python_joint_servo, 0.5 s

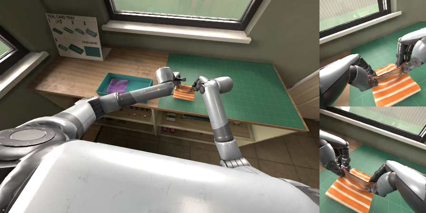R joints 11 13 -16 105 16 -68 31, 598 -130 875, 4 35 -94, 100 -3 3, 0, tips 16 38 124, 24 52 125, 6 52 125, -13 48 121. L joints 38 31 -58 97 19 -58 76, 604 -28 878, 2 -34 -94, -100 3 -3, 0, tips 16 -37 124, 24 -51 125, 6 -49 125, -13 -48 121. Torso joints 683. Base. Head 10 60. Camera 116 12 1420, 49 9 -87, 17 -98 0
right.servo_j([0.190, 0.220, -0.281, 1.832, 0.273, -1.181, 0.545])
right.gripper.move(0.000)
right.move_thumb(0.016, 0.038, 0.124)
right.move_index(0.024, 0.052, 0.125)
right.move_middle(0.006, 0.052, 0.125)
right.move_ring(-0.013, 0.048, 0.121)
left.servo_j([0.671, 0.533, -1.010, 1.699, 0.331, -1.006, 1.327])
left.gripper.move(0.000)
left.move_thumb(0.016, -0.037, 0.124)
left.move_index(0.024, -0.051, 0.125)
left.move_middle(0.006, -0.049, 0.125)
left.move_ring(-0.013, -0.048, 0.121)
torso.move(0.683)
base.move(0.000, 0.000, 0.000)
head.move(0.175, 1.048)

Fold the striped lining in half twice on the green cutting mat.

right.servo_j([0.324, 0.220, -0.259, 1.662, 0.350, -1.251, 0.544])
right.move_thumb(0.018, 0.054, 0.119)
right.move_index(0.023, 0.041, 0.121)
right.move_middle(0.006, 0.048, 0.123)
left.servo_j([0.763, 0.475, -0.998, 1.531, 0.530, -1.012, 1.229])
left.move_thumb(0.018, -0.051, 0.119)
left.move_index(0.023, -0.041, 0.122)
left.move_middle(0.006, -0.044, 0.123)
head.move(0.172, 1.046)
